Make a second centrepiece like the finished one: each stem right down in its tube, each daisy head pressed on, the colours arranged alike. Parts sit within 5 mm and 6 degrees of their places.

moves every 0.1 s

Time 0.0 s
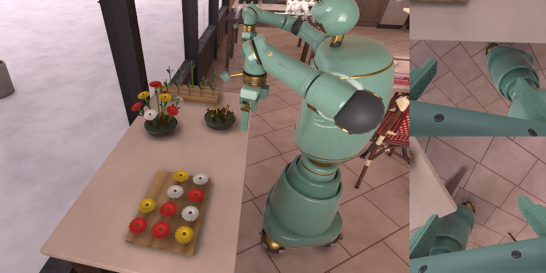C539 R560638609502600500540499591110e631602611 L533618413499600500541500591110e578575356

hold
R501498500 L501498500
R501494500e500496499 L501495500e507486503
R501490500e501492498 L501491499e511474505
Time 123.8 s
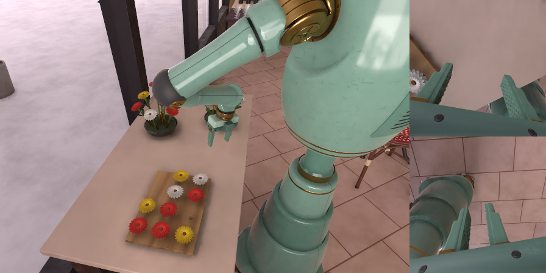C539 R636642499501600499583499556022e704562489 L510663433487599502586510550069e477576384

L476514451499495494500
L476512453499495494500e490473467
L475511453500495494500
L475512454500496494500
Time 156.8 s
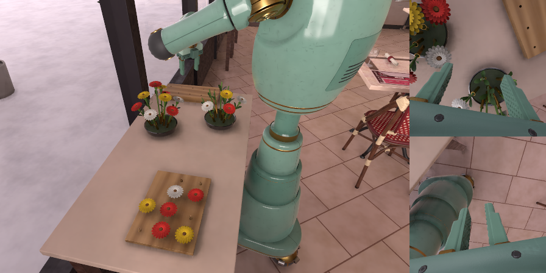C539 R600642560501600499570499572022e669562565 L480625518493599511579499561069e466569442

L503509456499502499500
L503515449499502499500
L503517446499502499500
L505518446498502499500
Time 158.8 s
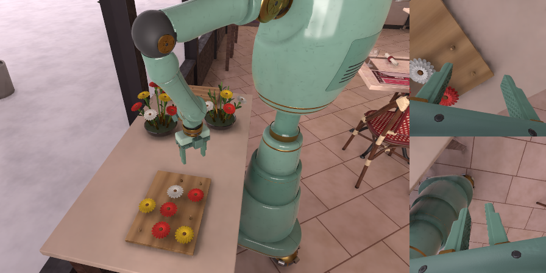C539 R600642560501600500570499572022e669562565 L488662409498600503587500549069e473543381

L505518449499502499500
L504519451499502499500
L503520454
L502519467499501500500
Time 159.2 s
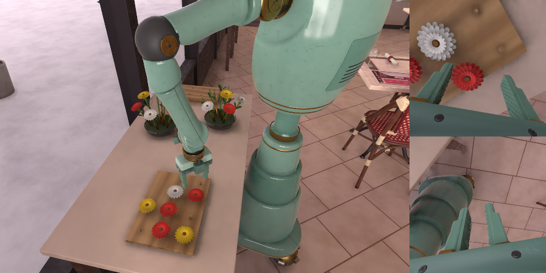C539 R600642560501600500570499572022e669562565 L490670389500600501588500547069e474546380

L502516482
L501509493
L500503498
hold
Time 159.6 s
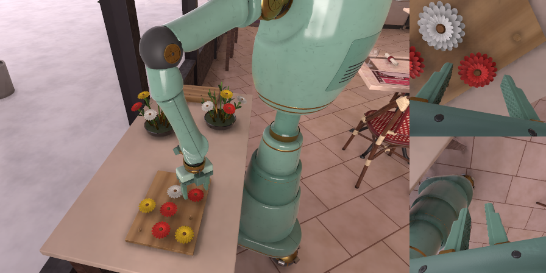C539 R600642560501600500570499572022e669562565 L490675384500600501588500547069e475550379

hold
hold
hold
L500500501
hold
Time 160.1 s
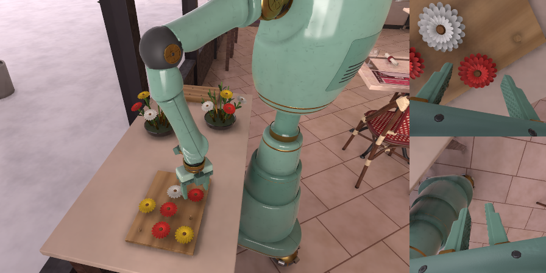C539 R600642560501600500570499572022e669562565 L490675384500600501588500547069e475550379

hold
hold
L500506499
L501512498500500500497
L501515498500500500507
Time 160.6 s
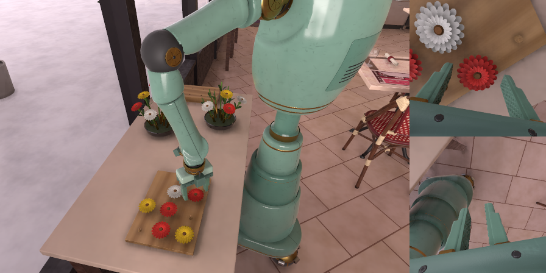C539 R600642560501600500570499572022e669562565 L490678384500600501588500547066e476553380

L500513499
L500508499
hold
hold
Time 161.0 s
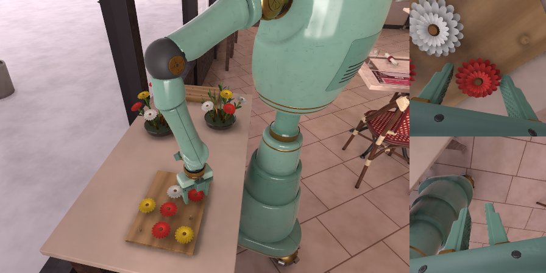C539 R600642560501600500570499572022e669562565 L490681384500600501589500547066e477556380

L500500500500500500483
L500500500
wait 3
L500500500500500500490
hold
hold
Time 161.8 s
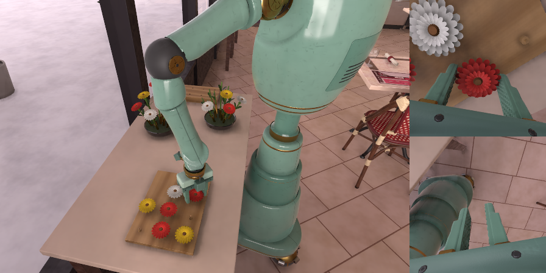C539 R600642560501600500570499572022e669562565 L490681384500600501589500547056e477556380

L500492501
L498484503
L491479511499501500500
L485477523498502501500
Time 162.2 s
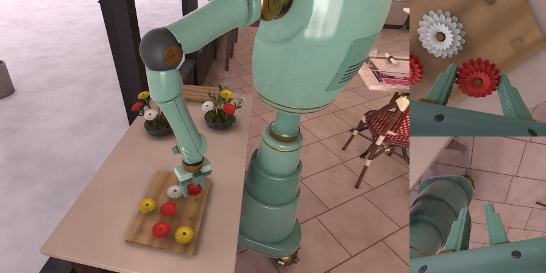C539 R600642560501600500570499572022e669562565 L488675387499600500589501546056e475551380

L483479536498504501500
L487483545497505501500
L495483551497506501500
L503480553496506501500
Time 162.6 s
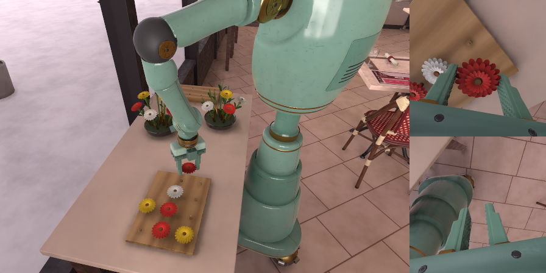C539 R600642560501600500570499572022e669562565 L484667406497600496592504539056e472546382

L506478554496506501500
L508477554496506501500
L511479552497506501500
L513480551497505502500e493520519
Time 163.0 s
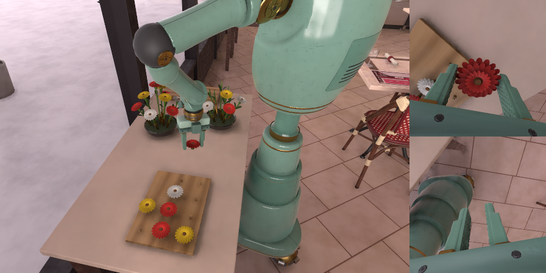C539 R600642560501600500570499572022e669562565 L488658428495599491595507530056e471550385

L514479550497505502500
L514478549496506502500
L516479549496506501500
L518479551496505501500
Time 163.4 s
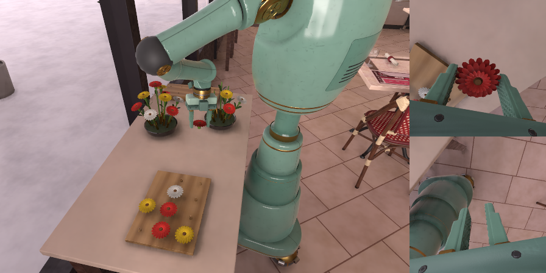C539 R600642560501600500570499572022e669562565 L494649448492599486597511522056e468560397

L518480552496505502500
L517482552496506502500
L516482551497506502500
L517481550497506502500
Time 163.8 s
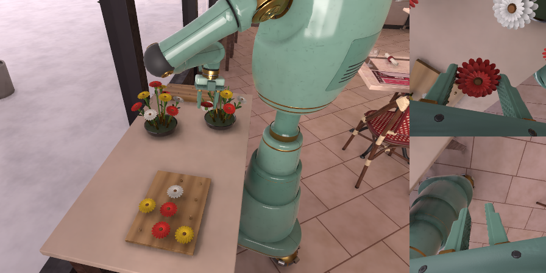C539 R600642560501600500570499572022e669562565 L501641470488598482598514513056e467572418

L519480550496506501500
L521479549496506501500
L521479548497505501500
L521479546497506502500
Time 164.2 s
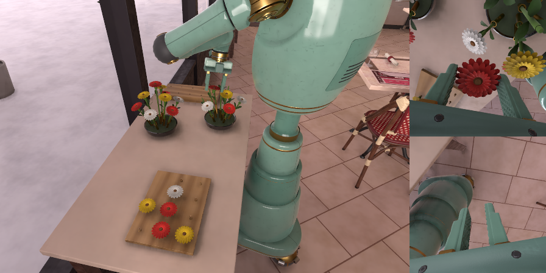C539 R600642560501600500570499572022e669562565 L510632490485596478599516504056e469573445

L523480545497506501500
L524480545497506501500
L525480545497505501500
L527481544497505501500e529484552
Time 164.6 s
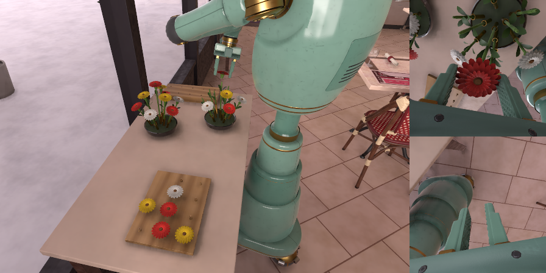C539 R600642560501600500570499572022e669562565 L520624509481595474598519495056e477566470

L532483543497506501500e536487549
L535489541497506501500e542491545
L532503535497506501500e543502533
L527520527498505501500e542517520
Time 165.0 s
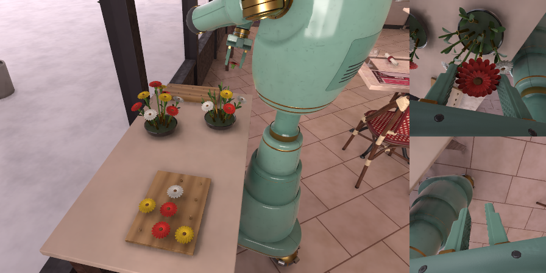C539 R600642560501600500570499572022e669562565 L534622525477593470597520486056e493563488

L517538516498506501500e537530506
L508550507498506501500e533538496
L502556500498506501500
L500554496499505501500
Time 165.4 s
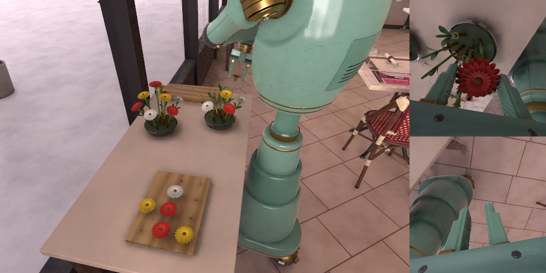C539 R600642560501600500570499572022e669562565 L537642528473591468595520477056e508576489

L498544494500503501500
L495531494
L495516495501501500500
hold
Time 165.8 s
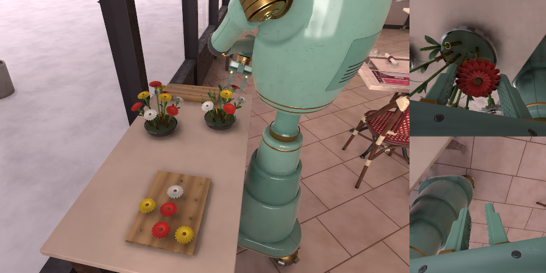C539 R600642560501600500570499572022e669562565 L536653526472591469595521475056e513583485

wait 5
L500500499
hold
hold
hold
L499501499
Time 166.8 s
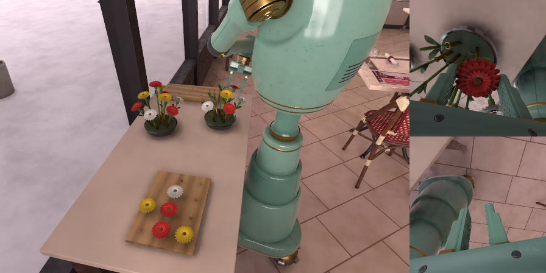C539 R600642560501600500570499572022e669562565 L536653526472591469595521475056e512583485

L498502499
L497503499
L498504498
L498504498
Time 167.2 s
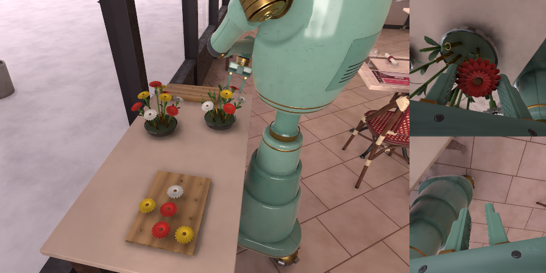C539 R600642560501600500570499572022e669562565 L535655526472591469595521475056e512583484

L498504498
L498505497
L497506497
L497507497
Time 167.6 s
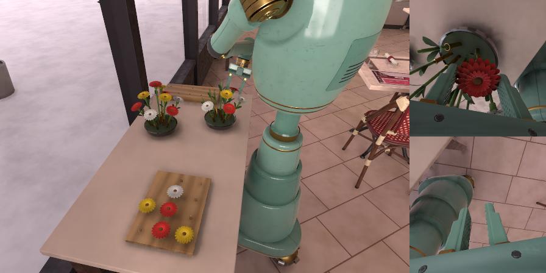C539 R600642560501600500570499572022e669562565 L535656525472591469595521475056e512584484

L497507497
L498505497
hold
hold
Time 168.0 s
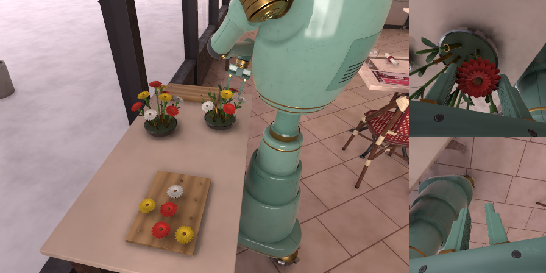C539 R600642560501600500570499572022e669562565 L535657525472591469595521475056e512584484

L498503498499500500514
L498501499499500500513
L499499500
L501497501
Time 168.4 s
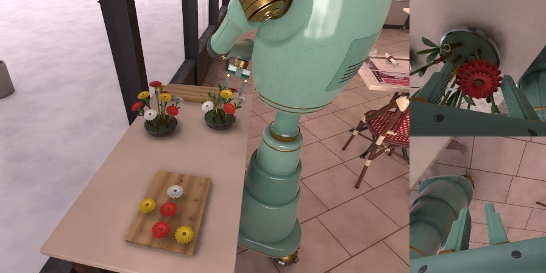C539 R600642560501600500570499572022e669562565 L534657525472591468595521475069e512584484

L501497501
L501496501
L503489504
L506480507501499500500
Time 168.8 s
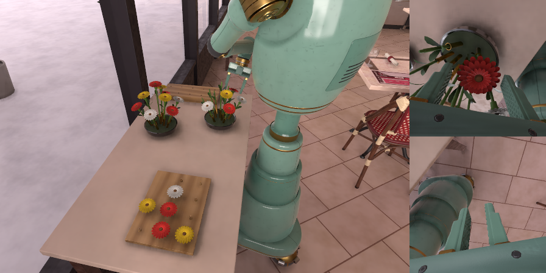C539 R600642560501600500570499572022e669562565 L535654526472591469595521475069e512583484

L507467508501498500500
L505455506502497500500
L502446503502496499500
L498444499502495499500
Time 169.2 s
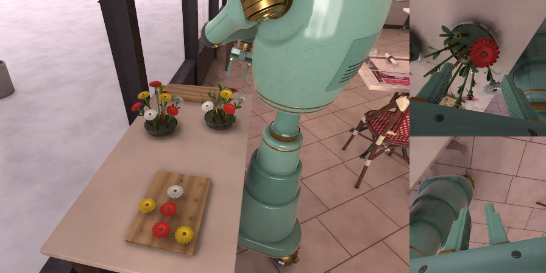C539 R600642560501600500570499572022e669562565 L537635528474592471596521480069e506575488

L491449494502495499500
L483459488502495499500
L472475479502495498500e461483483
L463489471502494498500e457495470
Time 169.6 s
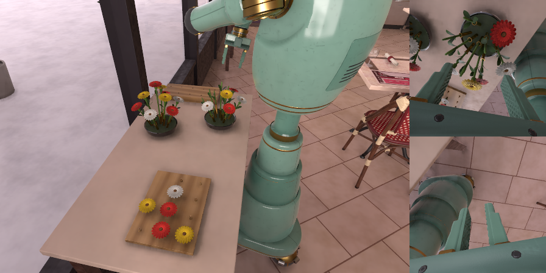C539 R600642560501600499570500572022e669562565 L528620523478594473597520488069e491563487

L459502466502494499500e459505461
L459509464502494499500e463509455
L462513462502495499500e468512450
L464515460502495499500e472513447
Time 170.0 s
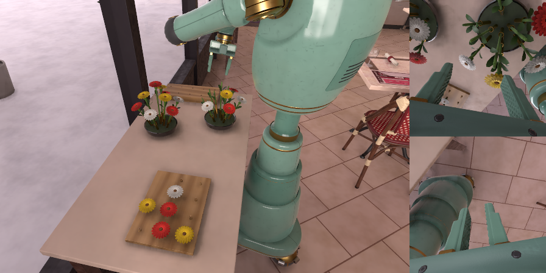C539 R600642560501600500570499572022e669562565 L512624508481595476598518496069e476566468

L466516457502495499500e476513443
L468516455503495499500e481511440
L468516454503495499500e485508437
L468517454503494499500e489504436
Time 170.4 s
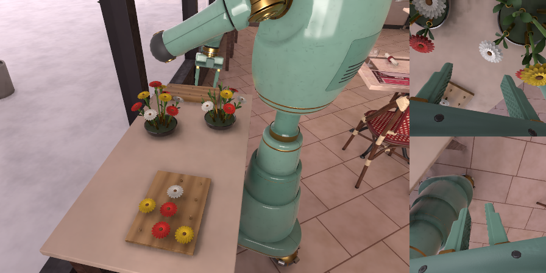C539 R600642560501600500570499572022e669562565 L498631489485597479599516504069e467571443

L468518453502494499500e494500435
L469518453502495499500
L470517453503495499500
L471516453503495499500
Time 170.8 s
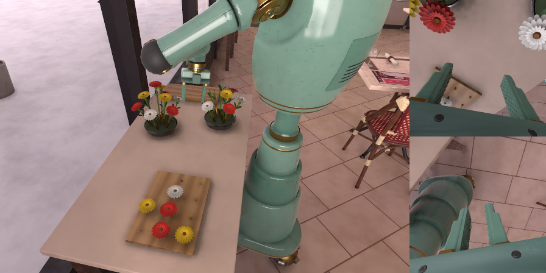C539 R600642560501600500570499572022e669562565 L485638470488598481598514513069e465569417

L472516452503495499500
L472516453503495499500
L473517453503495499500
L474517453504495499500
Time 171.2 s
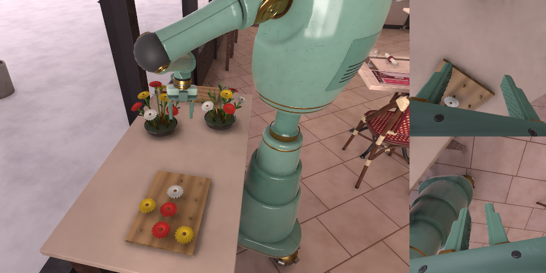C539 R600642560501600500570499572022e669562565 L473645450491598485597512520069e467558397

L475517455504495499500
L475517457503495499500
L477518457503494499500
L478519456504494499500
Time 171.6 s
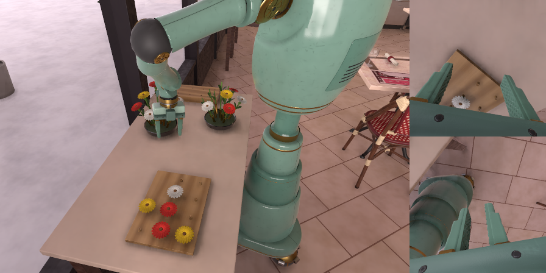C539 R600642560501600500570499572022e669562565 L463653432494599489596509528069e469548387

L478518453504495499500
L478516451503495499500
L478515452503495499500
L479516453503495499500
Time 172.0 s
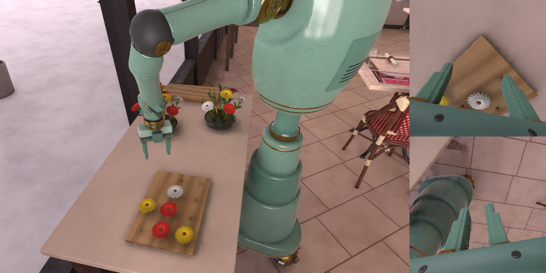C539 R600642560501600500570499572022e669562565 L454660412496600493593506535069e471543383

L480515452503495499500
L482515450503495499500
L486514451504495499500
L490515452503495499500
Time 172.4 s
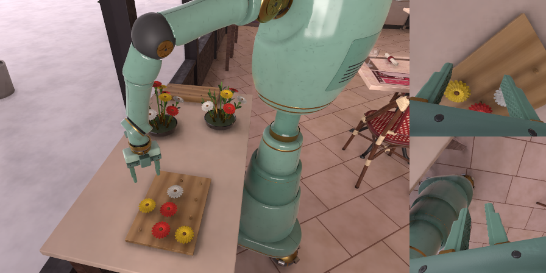C539 R600642560501600500570499572022e669562565 L447666391499600498590502543069e472544382

L498514453503496499500
L507513454502496500500
L509513464
L507514478501499500500
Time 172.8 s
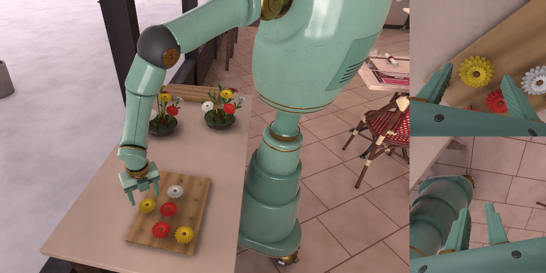C539 R600642560501600500570499572022e669562565 L449672375499600500588501547069e474550381

L504510491
hold
hold
hold
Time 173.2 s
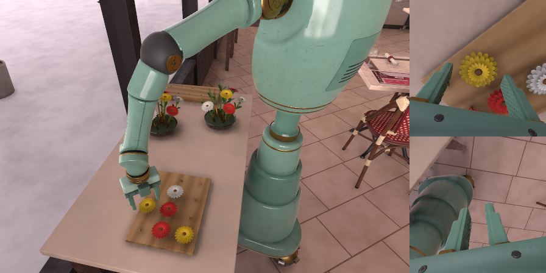C539 R600642560501600500570499572022e669562565 L449674373500600501588500547069e475553381

L500500500
hold
L500502500
L500508500
L500514500500500500497e507517499
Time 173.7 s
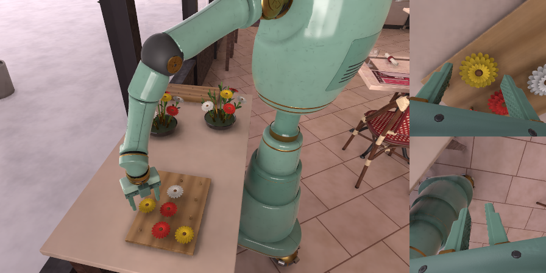C539 R600642560501600500570499572022e669562565 L449676373500600501588500547069e476555381

L501518500500500500507e510522498
L501516499e509519500
Le505510500
L500502500
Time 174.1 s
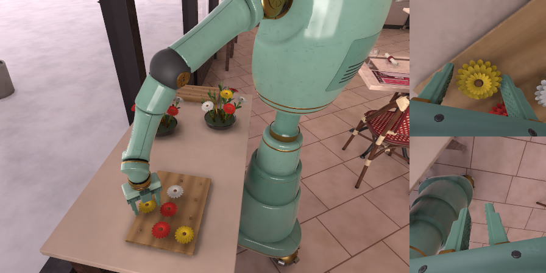C539 R600642560501600500570499572022e669562565 L449682373500600501588500547066e479562381

hold
L500500500500500500483
hold
hold
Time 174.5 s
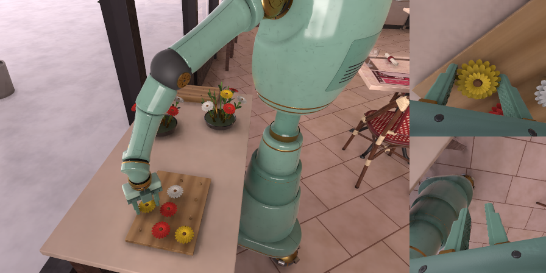C539 R600642560501600500570499572022e669562565 L449682373500600501588500547056e479562380

hold
hold
L500499500500500500490
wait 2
L500492500
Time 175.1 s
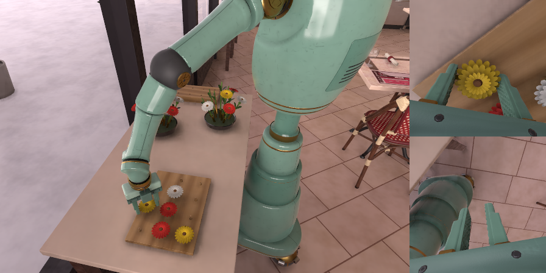C539 R600642560501600500570499572022e669562565 L449682373500600501588500547056e479562380

L499484502
L493478513499501500500
L489477527499502500500
L489479540499503501500
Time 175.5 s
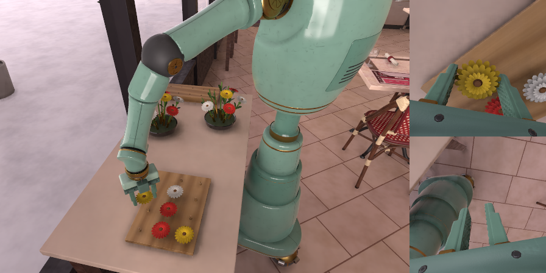C539 R600642560501600500570499572022e669562565 L447674379499600500589501546056e475553381

L495483548499504500500
L504484552499504500500
L512482553498504501500
L519481554498504501500
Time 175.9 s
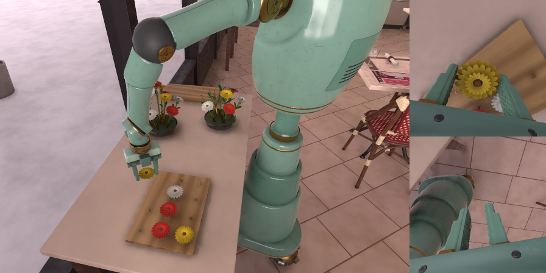C539 R600642560501600500570499572022e669562565 L448666399498600498592502540056e472546383

L522481554498504501500
L523482552499504501500
L523482551499505501500
L524481550498505501500
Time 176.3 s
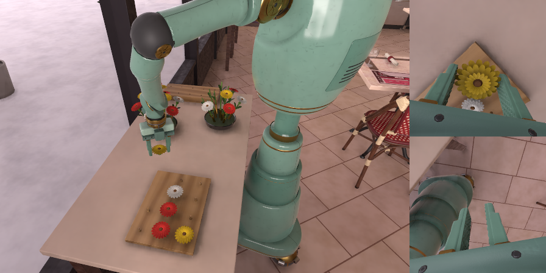C539 R600642560501600500570499572022e669562565 L457659421496600495594505534056e471545384

L526481549498504501500
L528481548498504500500
L529482548498504500500
L528482548498504500500
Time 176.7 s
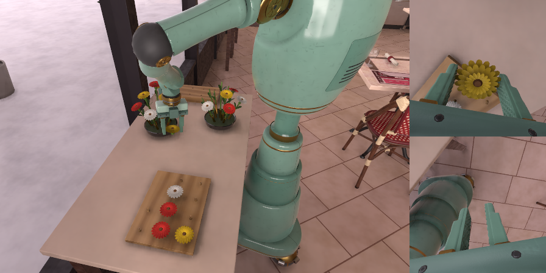C539 R600642560501600500570499572022e669562565 L469651441495600493596507528056e470552388

L527482548498504501500
L526481548498505501500e495529530
L526481547498505501500
L526482546498505500500
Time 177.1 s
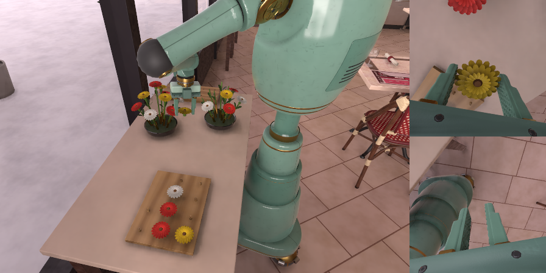C539 R600642560501600500570499572022e669562565 L480643461493599491597509521056e468564400

L527483545498505500500
L528482546498504501500
L529481548498504501500
L528482548498505501500
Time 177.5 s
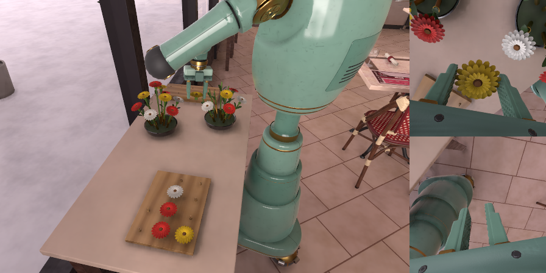C539 R600642560501600500570499572022e669562565 L491635481491599489598511515056e467574420

L528483548498505501500
L530483546498504501500
L532483545499504501500
L533482544499505500500
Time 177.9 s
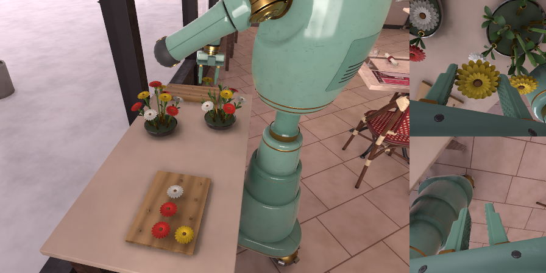C539 R600642560501600500570499572022e669562565 L504628501489598486599513508056e470575446

L534482542499505500500e518491557
L539481536499504500500e521489554
L543484529499504501500e524489550
L542496521499504501500e527497539
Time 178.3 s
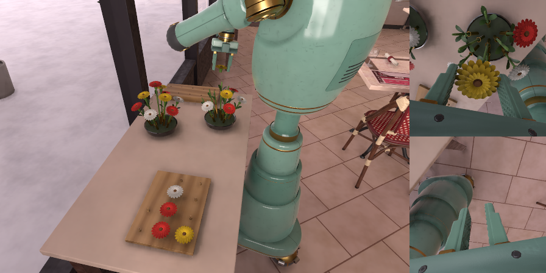C539 R600642560501600500570499572022e669562565 L520621516487598485599514502056e478570469

L535512514499504500500e528510524
L520532505499504500500e525525505
L506545499499503500500e521534490
L498542496500502500500e515531484
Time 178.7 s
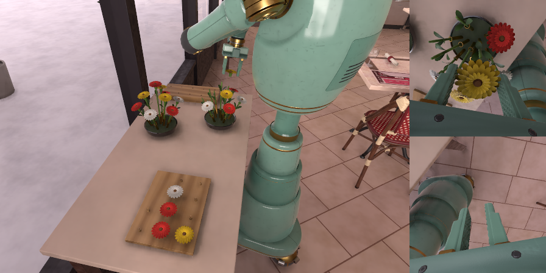C539 R600642560501600500570499572022e669562565 L529632520485597483599514496056e489578474

L496530496e509522486
L497516497
hold
hold
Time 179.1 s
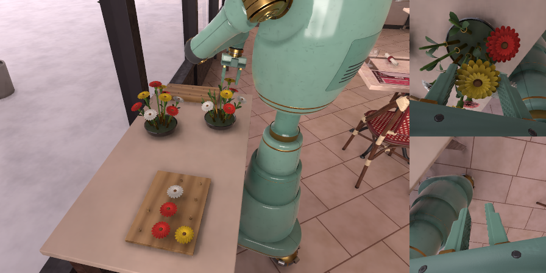C539 R600642560501600500570499572022e669562565 L528640519485597484599515495056e491584470

hold
L500501500
L501503501
L501504501
L501504501
